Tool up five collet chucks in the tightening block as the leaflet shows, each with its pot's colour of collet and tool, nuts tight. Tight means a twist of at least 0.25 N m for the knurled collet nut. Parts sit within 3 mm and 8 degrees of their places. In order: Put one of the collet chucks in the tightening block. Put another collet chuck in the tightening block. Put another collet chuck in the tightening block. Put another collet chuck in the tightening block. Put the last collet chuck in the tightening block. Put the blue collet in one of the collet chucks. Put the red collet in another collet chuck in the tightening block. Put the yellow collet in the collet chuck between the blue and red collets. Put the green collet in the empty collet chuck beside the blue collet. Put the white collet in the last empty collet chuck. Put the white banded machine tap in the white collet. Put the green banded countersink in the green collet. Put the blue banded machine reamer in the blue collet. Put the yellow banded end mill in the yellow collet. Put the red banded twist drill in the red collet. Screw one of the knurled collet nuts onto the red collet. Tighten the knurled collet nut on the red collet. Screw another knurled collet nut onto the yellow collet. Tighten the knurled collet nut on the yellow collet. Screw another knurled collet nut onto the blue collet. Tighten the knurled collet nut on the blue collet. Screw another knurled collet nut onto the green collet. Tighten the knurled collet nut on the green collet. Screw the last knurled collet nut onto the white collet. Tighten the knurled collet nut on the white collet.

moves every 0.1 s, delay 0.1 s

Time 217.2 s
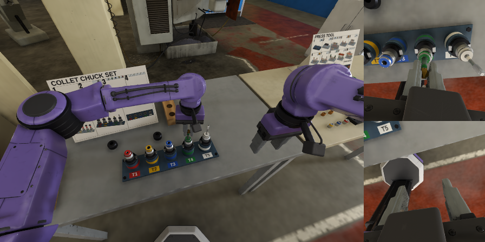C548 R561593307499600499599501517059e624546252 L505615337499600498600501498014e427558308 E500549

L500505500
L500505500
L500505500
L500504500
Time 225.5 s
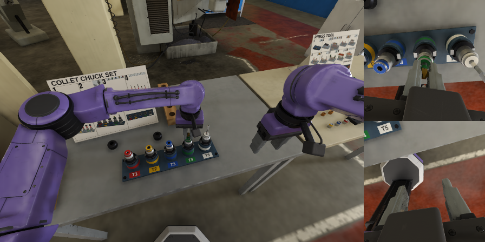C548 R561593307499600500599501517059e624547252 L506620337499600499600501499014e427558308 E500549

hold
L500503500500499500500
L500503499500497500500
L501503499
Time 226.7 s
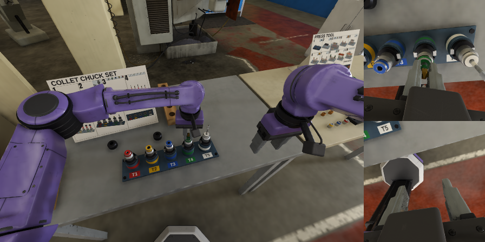C548 R561593307499600499599501517059e624546252 L505620337499600499600501499014e427558308 E500549

L499503502
L499503502500501501500
L500504502500497500500
hold
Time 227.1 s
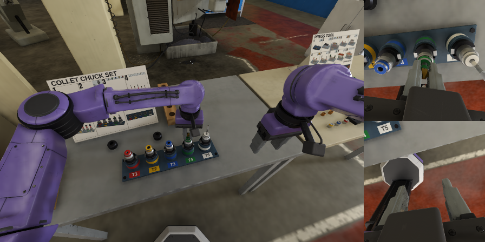C548 R561593307499600500599501517059e624547253 L505621337499600498600501497014e427558308 E500549

L500503501500499500500
L501503501500502500500
L502503500500503500500
L502503500500502500500
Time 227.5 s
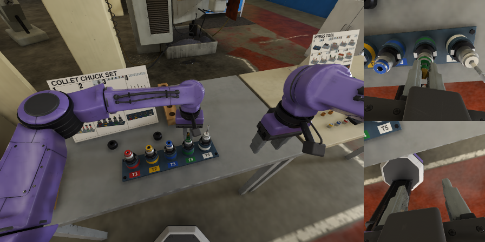C548 R561593307499600500599501517059e624547253 L505621338499600498600501499014e427558308 E500549

L501503499500499500500
L501504498500497500500
L501503498500498500500
L501503497500501500500
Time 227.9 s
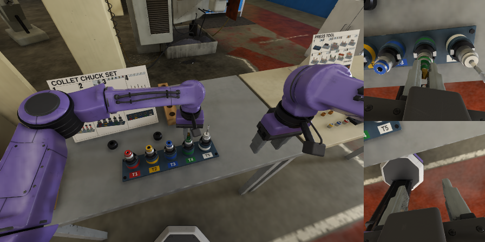C548 R561593307499600499599501517059e624547252 L506621337499600499600501498014e428557308 E500549

L500503498499503500500
L499503498
L498503499499499500500
L498503500500497500500
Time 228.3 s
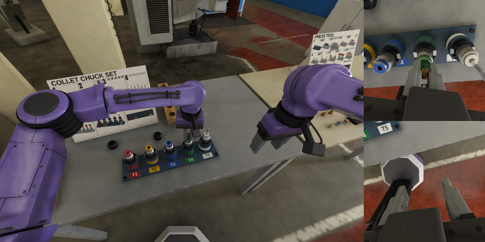C548 R561593307499600499599501517059e624546252 L506621337499600499600501497014e427557308 E500549

L498503501
L497503501500500500500
L497503502500503501500
L497504503
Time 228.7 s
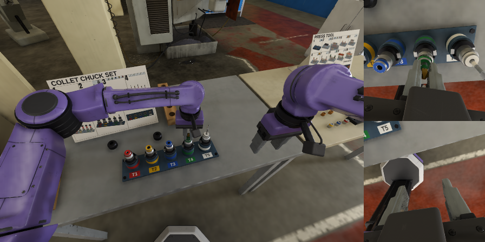C548 R561593307499600500599501517059e624547253 L505621337499600499600501499014e427557308 E500549

L498503504500500501500
L498503504500497501500
L499504503
L499504503500499500500
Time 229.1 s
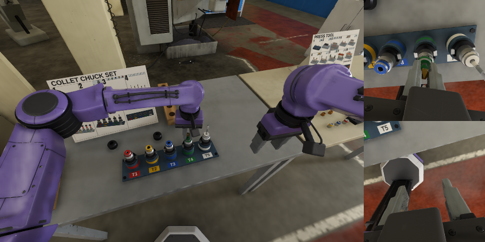C548 R561593307499600500599501517059e624547253 L505621338499600498600501498014e427557308 E500549

L499503503500503500500
hold
L500503501500502501500
L501504501500498501500
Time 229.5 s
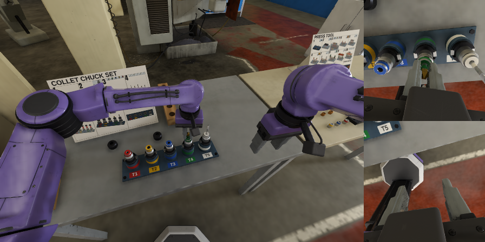C548 R561593307499600500599501517059e624547253 L505621338499600498600501497014e427557308 E500549

L501504501500497501500
L501503500500498500500
L502503500500502500500
L502503499
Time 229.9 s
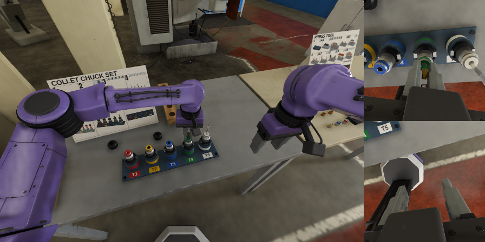C548 R561593307499600500599501517059e624547253 L506621338498600498600502499014e428556308 E500549

L502503498500502500500
L501503497500499500500
L501503496500497500500
hold
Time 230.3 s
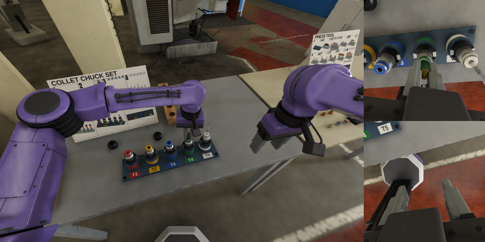C548 R561593307499600499599501517059e624546252 L506621338498600499600502497014e428556308 E500549

L500503498499501499500
L499503499499503499500
hold
L499504499500500500500
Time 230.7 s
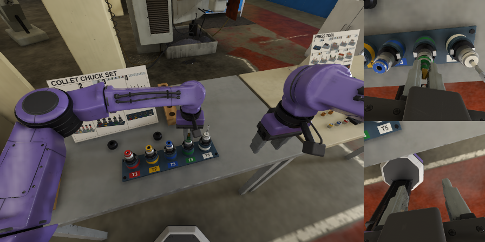C548 R561593307499600499599501517059e624546252 L506621337499600499600501498014e428556308 E500549

L499503500500497501500
hold
L499503501499500501500
L499504501499503500500
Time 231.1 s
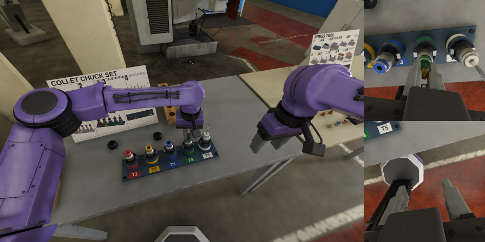C548 R561593307499600500599501517059e624547252 L506621337499600499600501499014e427556308 E500549

hold
L499503501500501500500
L499503501500498500500
L500503502500497501500
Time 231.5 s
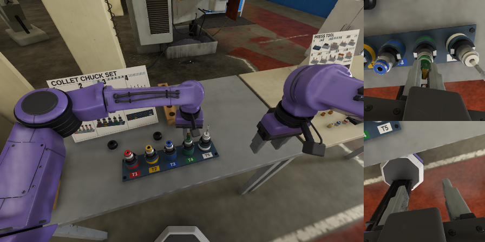C548 R561593307499600500599501517059e624547253 L506621337499600498600501497014e427556308 E500549

L500504501500499501500
L500503501500502501500
L499503500500503500500
L500504500500502500500
